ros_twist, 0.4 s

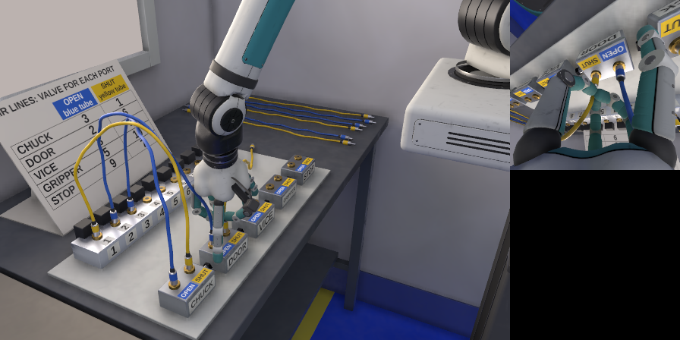R 458 287 946, 13 -20 -97, 98 14 10, 0, tips 0 -9 134, 90 -29 145, 5 3 130, -5 8 131, -89 -29 146. Base. Camera 54 900 1442, 42 -77 -47, -88 -47 -1

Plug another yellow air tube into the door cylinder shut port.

twist: {linear: {x: -0.002, y: 0.000, z: 0.006}, angular: {x: 0.00, y: 0.00, z: 0.00}}
gripper: {position: 0.000}
thumb: {thumb_x: 0.000, thumb_y: -0.032, thumb_z: 0.021}
index: {index_x: 0.027, index_y: -0.010, index_z: -0.015}
middle: {middle_x: 0.018, middle_y: 0.026, middle_z: 0.018}
ring: {ring_x: -0.019, ring_y: 0.023, ring_z: 0.016}
little: {little_x: -0.028, little_y: -0.010, little_z: -0.018}
cmd_vel: {linear: {x: 0.000, y: 0.000}, angular: {z: 0.000}}
